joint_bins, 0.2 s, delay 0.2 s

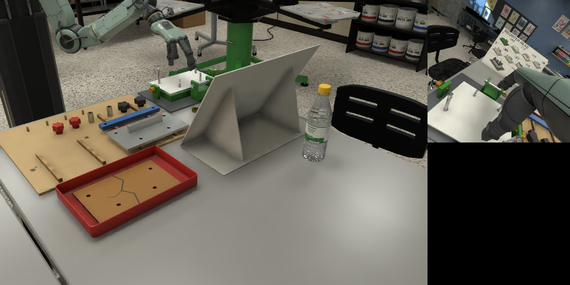R joints -29 11 112 -26 -83 36, 614 204 1024, 18 3 -98, 96 -21 17, 110, tips 20 -8 148, 30 118 151, 8 124 150, -13 49 80. Torso joints 750. Base. Camera 1517 -847 1502, -50 70 -51, 81 59 1

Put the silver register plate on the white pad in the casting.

149 128 127 140 135 110 179 128 133 128 128 126 128 128 122 128 128 128 128 128 128 128 128
